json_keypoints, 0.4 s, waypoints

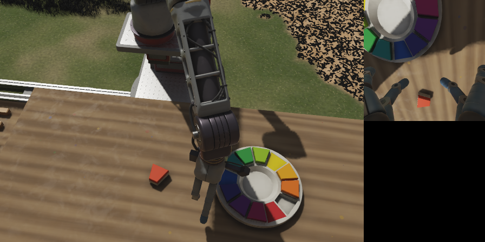R 886 254 927, 0 1 -100, 98 -22 0, 126, tips 18 -98 131, 18 104 128, -18 42 147, -18 -43 147. Camera 1249 227 1716, -57 -7 -82, -12 99 0
{"arm": {"points": [885.4, 252.8, 1047.4, 814.6, 269.4, 927.3, 957.2, 237.7, 927.6], "thumb": [18.4, -98.3, 130.9], "index": [18.4, 103.8, 128.0], "middle": [-18.4, 42.4, 146.6], "ring": [-18.4, -42.7, 146.6]}}

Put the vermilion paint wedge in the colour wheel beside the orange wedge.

{"arm": {"points": [860.9, 149.3, 1032.0, 790.8, 171.3, 912.3, 930.1, 127.5, 911.7], "thumb": [18.4, -97.8, 131.5], "index": [18.4, 104.1, 127.7], "middle": [-18.4, 43.0, 147.2], "ring": [-18.4, -43.5, 147.1]}}
